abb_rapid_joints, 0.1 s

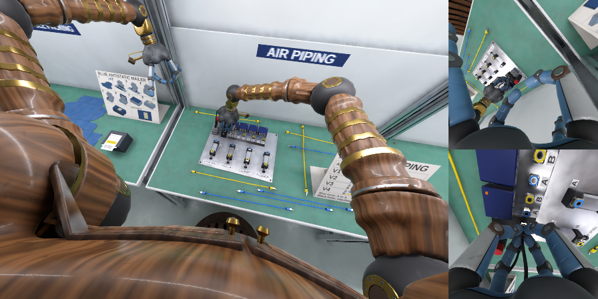R joints -1 85 -119 67 102 -52 -79, 707 175 87, 0 17 -99, -81 57 10, 8, tips 0 -14 178, 14 0 178, 0 13 177, -14 2 177. L joints 55 109 -118 74 -46 78 95, 710 480 352, -17 -25 -95, -3 97 -25, 20, tips 0 20 163, 146 0 157, 0 -20 163, -143 0 160. Torso joints 443. Base. Camera 104 21 871, 49 13 -86, 25 -97 0
T_ROB_R: MoveAbsJ [-1.0,85.2,-119.3,67.2,101.6,-51.9,-79.2], vmax, fine, tool0;
T_ROB_R: g_MoveTo 8.3;
T_ROB_R: Set_thumb [0.0,-14.4,177.8];
T_ROB_R: Set_index [14.5,-0.3,178.0];
T_ROB_R: Set_middle [0.0,13.5,176.5];
T_ROB_R: Set_ring [-14.3,1.6,177.5];
T_ROB_L: MoveAbsJ [55.2,109.1,-118.3,73.7,-45.9,78.3,94.9], vmax, fine, tool0;
T_ROB_L: g_MoveTo 19.8;
T_ROB_L: Set_thumb [0.0,19.8,162.7];
T_ROB_L: Set_index [145.7,0.0,157.5];
T_ROB_L: Set_middle [0.0,-19.6,162.6];
T_ROB_L: Set_ring [-143.4,-0.1,159.9];
Set_torso [442.7];
Set_base [0.0,0.0,0.0];

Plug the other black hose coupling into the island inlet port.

T_ROB_R: MoveAbsJ [-1.1,85.0,-119.3,67.0,101.5,-51.9,-79.3], vmax, fine, tool0;
T_ROB_R: g_MoveTo 0.0;
T_ROB_R: Set_thumb [0.0,5.6,164.8];
T_ROB_R: Set_index [-15.5,-0.3,157.0];
T_ROB_R: Set_middle [0.0,-13.5,157.5];
T_ROB_R: Set_ring [14.7,-0.4,157.5];
T_ROB_L: MoveAbsJ [55.1,109.0,-118.3,73.6,-45.9,78.3,94.8], vmax, fine, tool0;
T_ROB_L: g_MoveTo 20.1;
T_ROB_L: Set_thumb [0.0,20.2,162.6];
T_ROB_L: Set_middle [0.1,-19.7,162.6];
T_ROB_L: Set_ring [-147.4,-0.1,156.0];
